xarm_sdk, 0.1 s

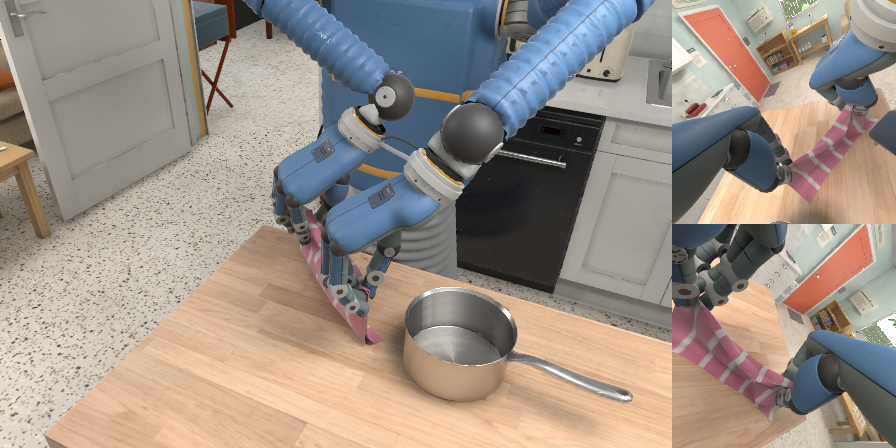R 618 16 88, -17 -20 -96, 77 -64 0, 0, tips 26 64 199, 36 85 201, 7 81 199, -22 81 194. L 767 192 125, 0 0 -100, -56 83 0, 0, tips 25 -62 198, 36 -84 201, 8 -81 199, -22 -81 194. Camera 1427 462 737, -74 -36 -57, -43 90 1
right.set_servo_cartesian([618.2, 15.6, 87.8, -179.9, 15.5, 50.1])
right.set_gripper_position(0)
right.move_thumb(26.4, 63.8, 198.5)
right.move_index(36.1, 85.3, 201.3)
right.move_middle(7.1, 80.6, 199.3)
right.move_ring(-22.1, 81.1, 193.9)
left.set_servo_cartesian([767.4, 192.2, 125.3, 180.0, 0.0, -145.7])
left.set_gripper_position(0)
left.move_thumb(25.5, -62.5, 198.3)
left.move_index(36.4, -84.3, 200.7)
left.move_middle(7.6, -80.9, 198.5)
left.move_ring(-21.8, -81.0, 193.9)

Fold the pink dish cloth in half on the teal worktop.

right.set_servo_cartesian([615.8, 19.2, 104.9, -179.9, 16.7, 50.1])
right.set_gripper_position(1)
right.move_thumb(30.2, 97.6, 185.0)
right.move_index(35.2, 61.9, 192.1)
right.move_middle(8.0, 72.4, 195.2)
right.move_ring(-22.1, 81.9, 193.9)
left.set_servo_cartesian([766.5, 193.8, 142.3, 180.3, 0.2, -145.5])
left.move_thumb(30.1, -96.6, 184.6)
left.move_index(35.5, -62.2, 191.7)
left.move_middle(8.0, -74.1, 195.2)
left.move_ring(-21.8, -81.7, 193.9)
